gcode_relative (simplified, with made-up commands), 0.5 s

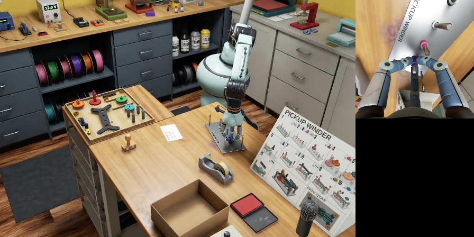R 180 -655 845, 0 0 -100, 74 68 0, 10, tips 0 -13 146, 11 6 147, -11 7 147. Base. Camera 558 -1913 1824, -38 74 -56, 89 46 1

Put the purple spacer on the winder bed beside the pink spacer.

G91 G1 X-0.1 Y0.2 Z-4.2 A0.0 B0.0 C0.0 S0.0
